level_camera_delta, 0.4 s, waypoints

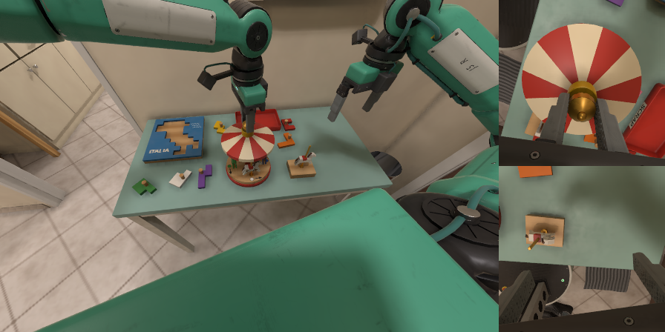R 277 278 391, 0 100 0, 93 0 37, 110. L -5 302 368, 0 100 0, -34 0 94, 28. Camera 516, 0 81 59, 100 0 0

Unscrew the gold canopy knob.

R500500500500500500500 L500500499500500500516
